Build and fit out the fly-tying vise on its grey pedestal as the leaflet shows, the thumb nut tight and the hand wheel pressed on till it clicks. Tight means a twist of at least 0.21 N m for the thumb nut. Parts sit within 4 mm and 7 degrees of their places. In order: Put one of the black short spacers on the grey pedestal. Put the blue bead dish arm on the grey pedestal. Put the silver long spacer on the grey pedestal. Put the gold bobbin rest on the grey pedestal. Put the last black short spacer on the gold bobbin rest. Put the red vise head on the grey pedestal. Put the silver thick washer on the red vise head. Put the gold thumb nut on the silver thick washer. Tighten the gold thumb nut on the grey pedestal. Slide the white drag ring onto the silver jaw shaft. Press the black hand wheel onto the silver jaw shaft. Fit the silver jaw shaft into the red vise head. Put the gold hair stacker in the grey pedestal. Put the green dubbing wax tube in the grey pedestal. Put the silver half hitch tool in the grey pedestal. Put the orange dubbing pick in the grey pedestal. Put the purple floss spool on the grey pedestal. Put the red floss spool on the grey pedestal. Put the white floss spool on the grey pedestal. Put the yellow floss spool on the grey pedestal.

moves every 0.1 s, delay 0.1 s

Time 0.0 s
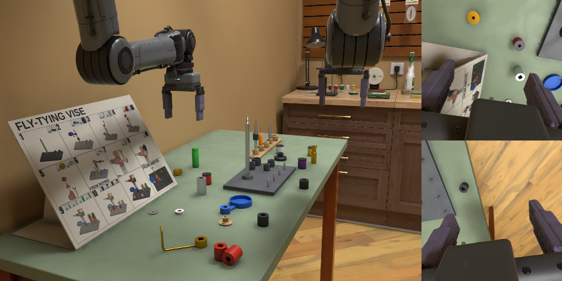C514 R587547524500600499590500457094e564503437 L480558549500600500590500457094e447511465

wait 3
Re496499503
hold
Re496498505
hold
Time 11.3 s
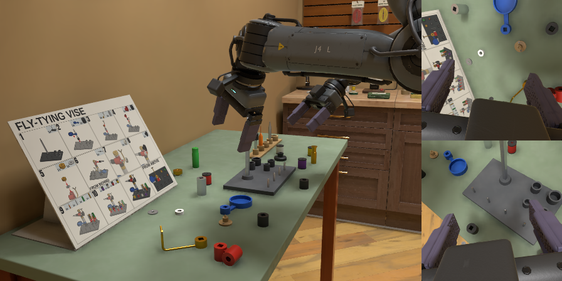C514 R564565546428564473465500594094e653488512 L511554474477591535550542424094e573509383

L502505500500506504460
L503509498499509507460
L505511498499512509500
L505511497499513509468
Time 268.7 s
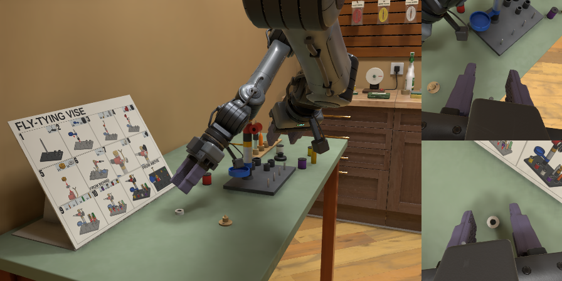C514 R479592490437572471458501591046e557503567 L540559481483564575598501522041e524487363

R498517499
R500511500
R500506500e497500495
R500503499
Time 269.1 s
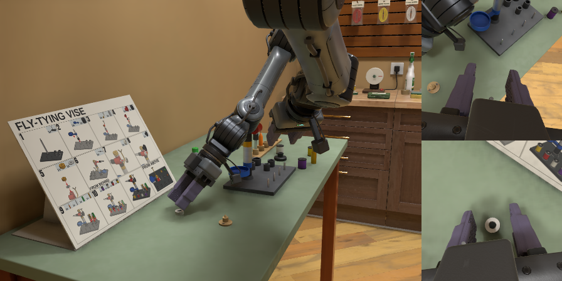C514 R477600489436571471458500591046e557506560 L540559481483564575598501522041e524487363

R500502500
hold
hold
hold
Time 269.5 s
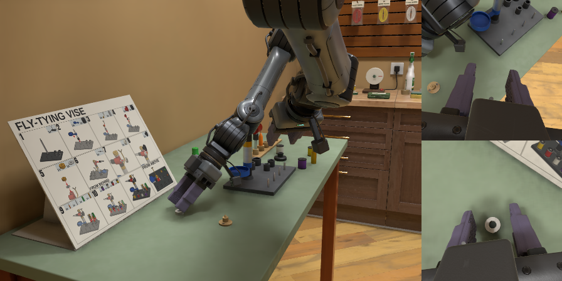C514 R477601489436571470458500591046e556505559 L540559481483564575598501522041e524487363

R500501499
R500503498
R500504497
R501505498
R501505499
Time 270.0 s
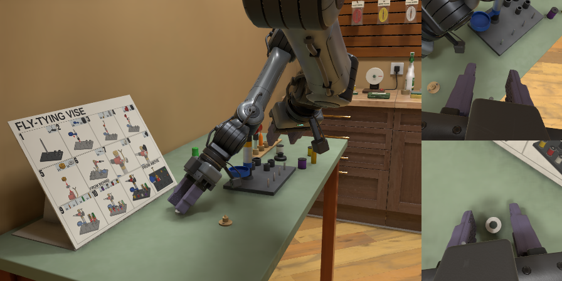C514 R477602488436571471458500591046e556506558 L540559481483564575598501522041e524487363

hold
R500501500
hold
hold
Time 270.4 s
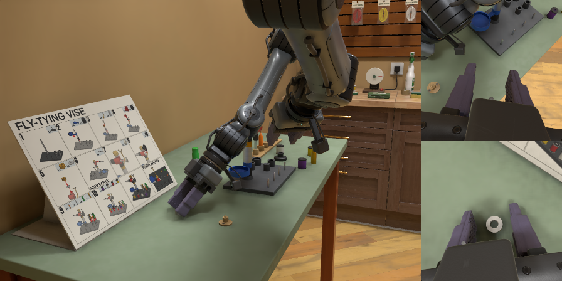C514 R478604488436571471458500591046e556506557 L540559481483564575598501522041e524487363

R500500500500500500494
hold
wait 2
R500500500500500500494
hold
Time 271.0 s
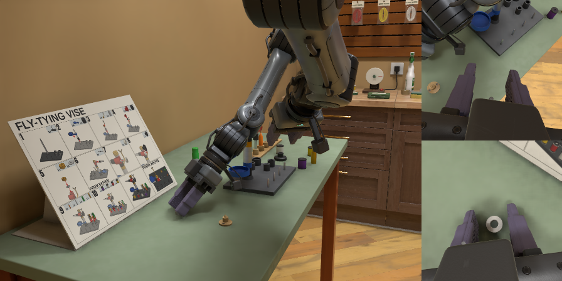C514 R478604488436571471458500591040e556506557 L540559481483564575598501522041e524487363

R500500500500500500494
hold
R500500500500500500494
hold
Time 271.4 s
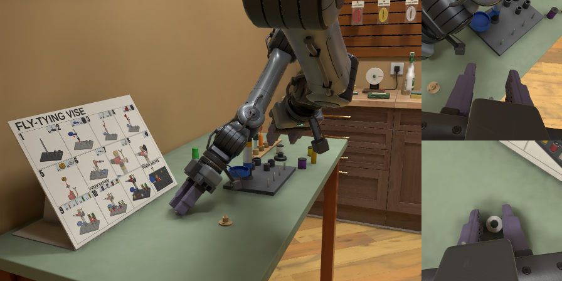C514 R478604488436571471458500591028e556506557 L540559481483564575598501522041e524487363

R500500500500500500494
hold
R500500500500500500494
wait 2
R501491501
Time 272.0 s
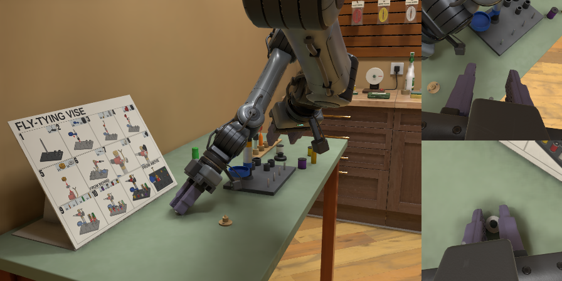C514 R478604488436571471458500591021e556506557 L540559481483564575598501522041e524487363

R503480502
R505469503
R508461503e503489531 L499500500
R513459505 L495500496497498499500
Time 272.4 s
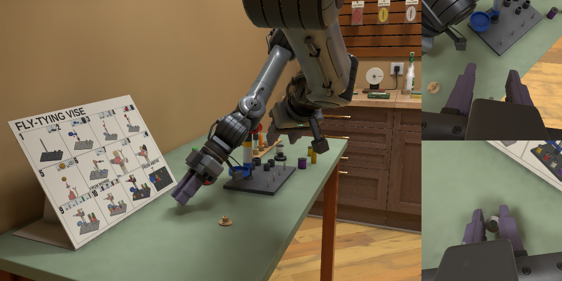C514 R479596488436571471458500591021e558505564 L540559481483564575598501522041e524487363

R517462508 L489500492494496498500
R522465511 L483499487492494497500
R524466514e514486531 L477498483489492496500
R524466516 L474498482488492495500
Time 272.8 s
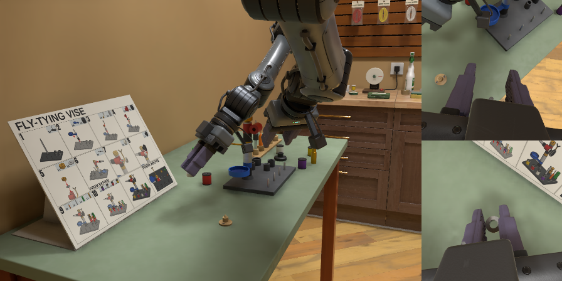C514 R487578492436571471458500591021e562499578 L535559477481570569596500527041e522484361

R523466516 L474499483488492495500
R524466515 L474500484488491495500
R527468515e516484525 L475499486488491495500
R529472516 L473499488488492495500
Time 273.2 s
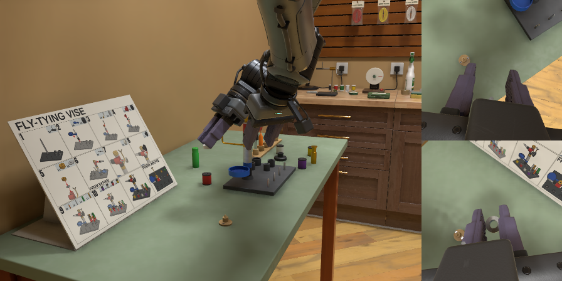C514 R497563499436571470458500591021e569492591 L524558469479583552592498540041e517478359

R530476516 L471499492489491494500e475493514
R533479517 L469501498490490494500e469498526
R534480517 L467502503490490493500
R530484516 L465502509490490493500
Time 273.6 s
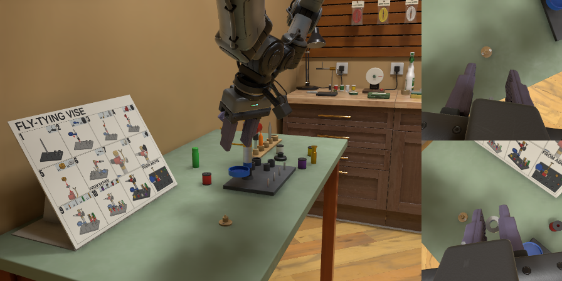C514 R511552506436571470458500591021e578485601 L511558466480591535585498553041e507475365

R525487512 L464501512490490492500e469506548
R520491509 L465501515490489492500e469500550
R514494507 L465502516490489492500
R507498503 L466503517491490492500e474490547
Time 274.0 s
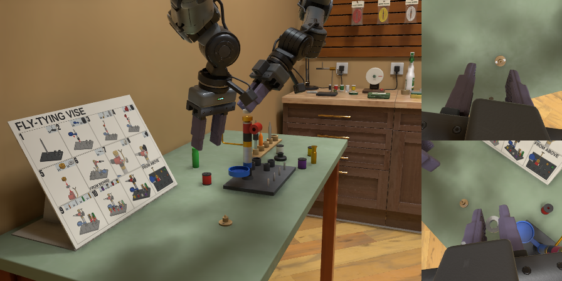C514 R523545512436571471458500591021e588479607 L495558470486597519575498566041e494477383

R502500501 L467502516491490492500e472481546
L469499515492490493500e476477542
L474498513494492494500e481477536
L480500509495494496500e486480527
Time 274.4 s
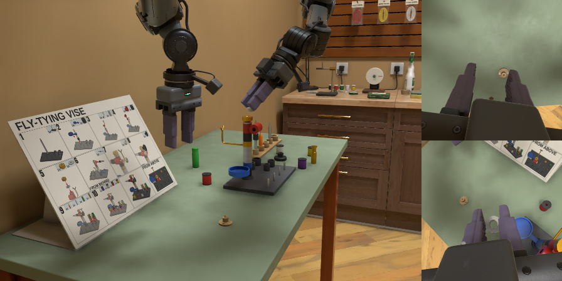C514 R524545513436571471458500591021e590478608 L481559477496600505564498577041e483470403

L485501505496496498500e491485520
L492500503
hold
hold
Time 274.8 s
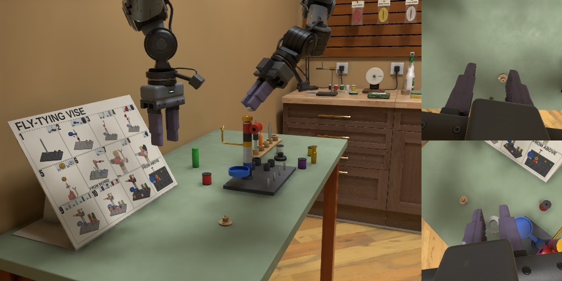C514 R524545513436571471458500591021e590478608 L474559480500600500559500581041e478464412

hold
L500500500
B501500493
B504499481
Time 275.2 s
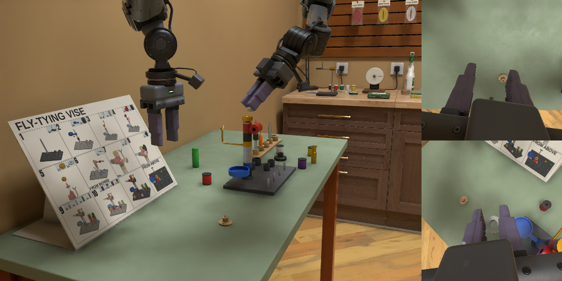C514 R525545513436571471459500591021e590478608 L474559480500600500559500581041e478464412

B506498468
B508496457
L500500500500500499500 B510496447
B512495438
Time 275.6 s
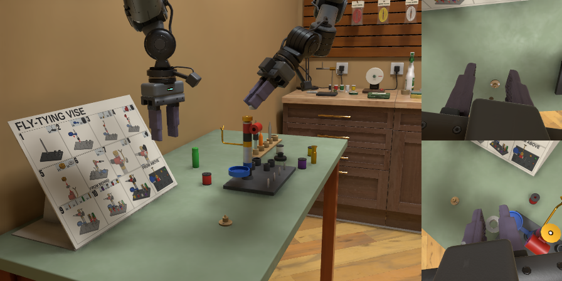C514 R527545521433571478469500595021e600478608 L473559494500600500567500574041e471464423

B513495431
L501500501 B513495427
B513494426
B513494428
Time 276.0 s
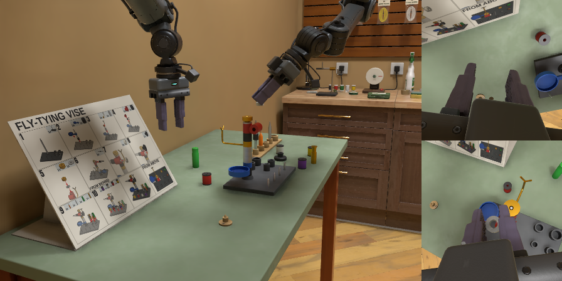C514 R533545537430571493490500599021e623478606 L475559522500600500582500558041e458464451

B513495431
B512496436
B511496443
B509496453
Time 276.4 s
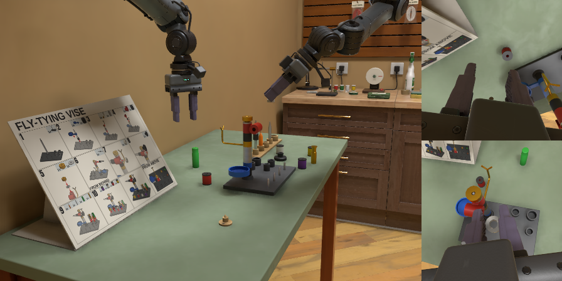C514 R543545550430571507511500599021e645478599 L482559547500600500592500539041e452464483

B506497464
B504498476
B502500489
hold
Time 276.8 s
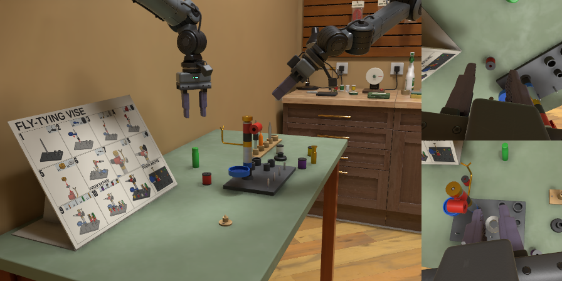C514 R549545556431571514520500598021e657478593 L488559559500600500595500530041e451464501

B500500500
B501499497
B501499495
B501500493
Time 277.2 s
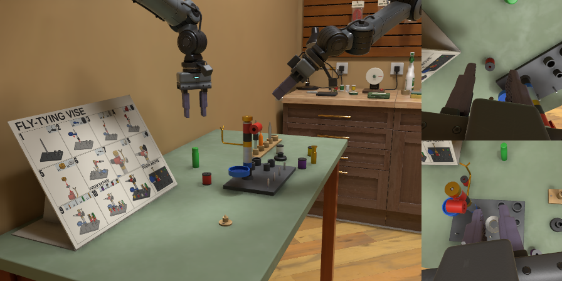C514 R549545556431571515521500598021e657478592 L488559559500600500596500530041e451464502

B501500492
B502499491
B502499490
B502499488
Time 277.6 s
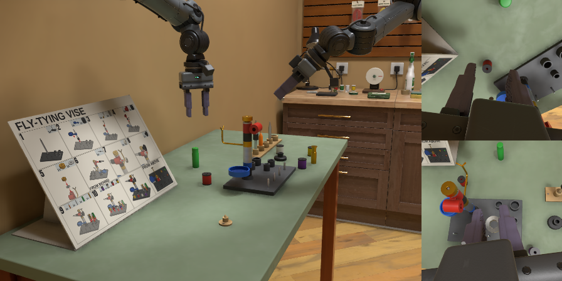C514 R550545557432571516523500597021e660478591 L490559562500600500596500527041e451464505

B503499487
B503499486
B503499486
B503499485
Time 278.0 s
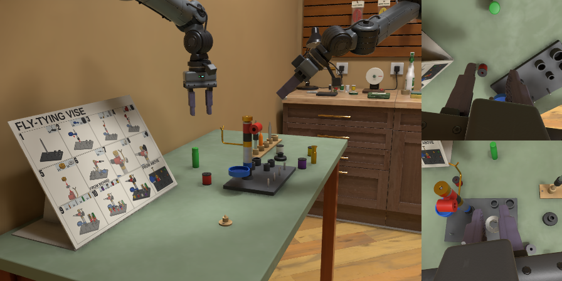C514 R553545559432571519527500596021e663478589 L492559567500600500597500523041e452464511

B503499484
B503499483
B503499483
B503499483
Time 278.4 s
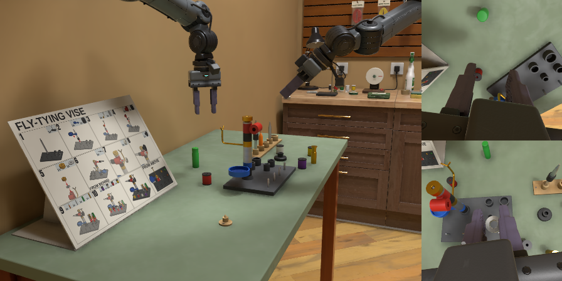C514 R556545561433571522532500595021e668478586 L496559572500600500598500518041e453464518

B503499483
B503499483
B503499483
B503499483
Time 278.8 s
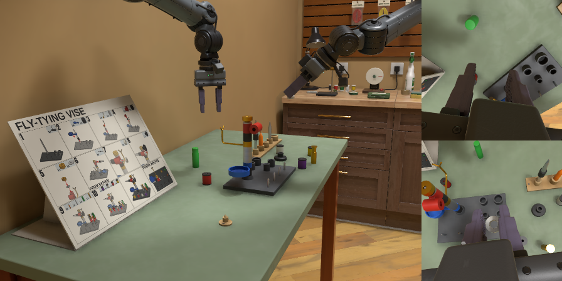C514 R559545564435571526537500593021e672478582 L500559577500600500599500513041e454464526

B503499483
B503499484
B503499485
B503499486
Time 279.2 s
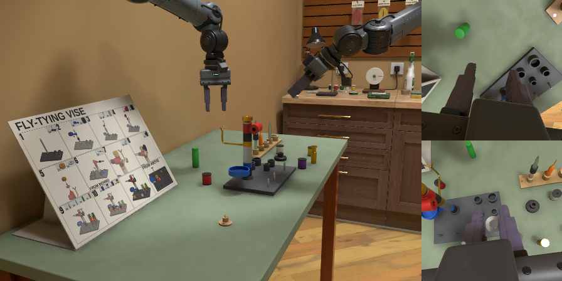C514 R563545566436571529542500591021e676478578 L504559582500600500600500508041e455464534

B503499486
B503499487
B502499488
B502499490
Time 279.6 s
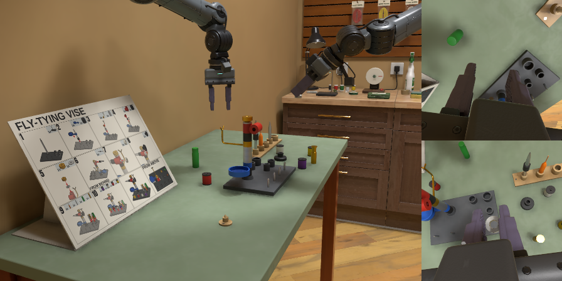C514 R566545567437571532546500589021e680478575 L508559587500600500600500504041e457464540

B502500491
B501500492
B501500493
B501499495
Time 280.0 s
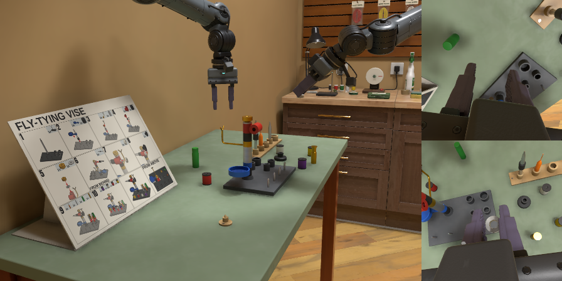C514 R567545568438571534548500588021e682478572 L510559589500600500600500501041e458464544

B501499497
B500500498
hold
hold
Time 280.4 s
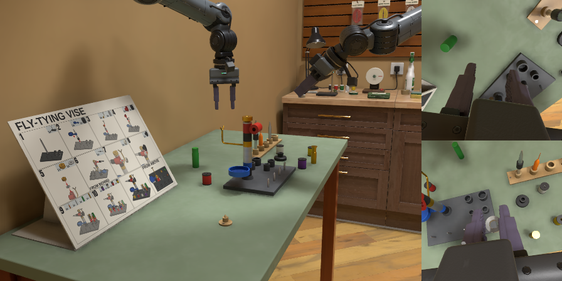C514 R568545568439571534549500587021e683478571 L511559590500600500600500500041e459464546

hold
hold
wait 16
L507500504500503500500e506495508
L514501509500507500500e513491515
